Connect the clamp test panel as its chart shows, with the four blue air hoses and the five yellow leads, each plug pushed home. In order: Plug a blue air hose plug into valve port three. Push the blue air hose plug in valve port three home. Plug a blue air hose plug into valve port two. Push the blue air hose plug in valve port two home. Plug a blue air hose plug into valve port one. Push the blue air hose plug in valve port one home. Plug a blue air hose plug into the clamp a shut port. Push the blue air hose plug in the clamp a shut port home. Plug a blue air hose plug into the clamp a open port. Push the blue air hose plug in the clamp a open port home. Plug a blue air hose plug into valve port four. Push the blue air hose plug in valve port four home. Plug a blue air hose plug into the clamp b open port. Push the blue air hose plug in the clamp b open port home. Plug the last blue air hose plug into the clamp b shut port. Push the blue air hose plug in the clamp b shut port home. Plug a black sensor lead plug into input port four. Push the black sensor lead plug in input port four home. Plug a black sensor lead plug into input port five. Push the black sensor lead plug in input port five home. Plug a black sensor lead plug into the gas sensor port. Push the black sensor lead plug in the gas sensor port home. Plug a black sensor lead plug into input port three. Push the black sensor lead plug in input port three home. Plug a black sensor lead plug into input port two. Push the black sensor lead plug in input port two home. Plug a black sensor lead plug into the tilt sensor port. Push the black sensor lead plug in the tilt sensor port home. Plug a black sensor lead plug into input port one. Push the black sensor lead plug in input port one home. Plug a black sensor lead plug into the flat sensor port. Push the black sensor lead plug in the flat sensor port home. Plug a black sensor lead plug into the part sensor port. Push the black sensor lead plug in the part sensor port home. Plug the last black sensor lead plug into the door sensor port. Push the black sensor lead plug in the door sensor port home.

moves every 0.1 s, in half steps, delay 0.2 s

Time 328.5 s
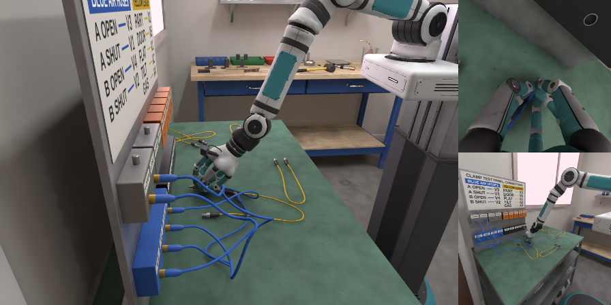C527 R482628439433574497518521596006t500490645i509497645m504507644r495515646l489492646e571494462

Ri521494503m515519504r487512501l480497501
Rt500485502i517495502m511515502r486512501l480497501
Rr493507501l490498501
Rm502503500r494505501l492499501
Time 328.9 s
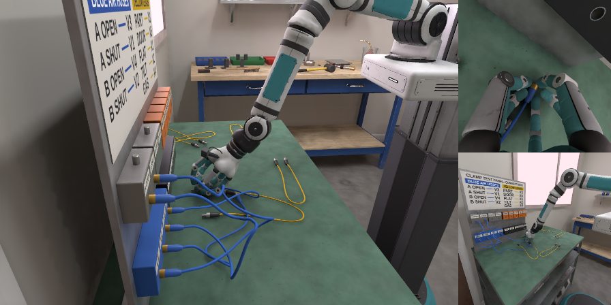C527 R482630439433574497518521596033t500475646i522492646m514519646r487521646l477491646e571495462

R504502502t500498500r495505502l493499502
R504496502r494505502l492499502
R504490502r494505502
R504490502r495505502l493499502
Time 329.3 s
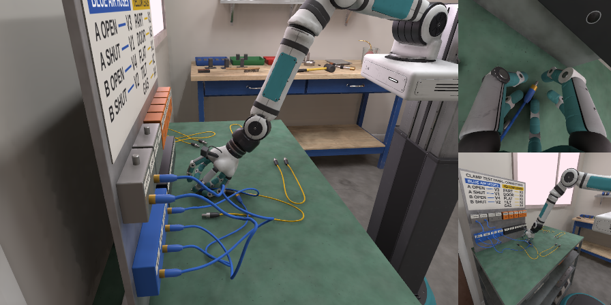C527 R482629439433574497518521596047t500468647i531490646m519526646r483525645l472490645e571495462

hold
hold
Rr499501500l499500500
Rr500500501
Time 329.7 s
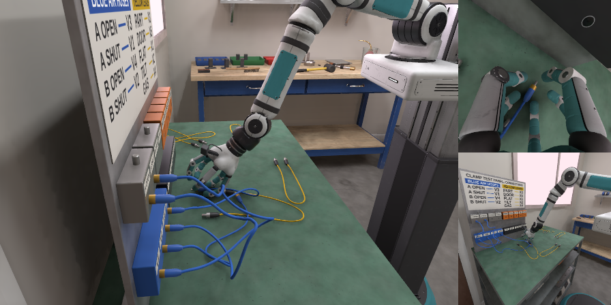C527 R482628439433574497518521596052t500467647i531490646m519526647r478529648l465489647e572493463

Rl501500500
Rr501499500
Rl502500500
Rr501499499l503500499
Rr502499499
hold
R500496503500504500500r501499500
R500494503500512500500
R501496502500512500500
R501500502t500501500
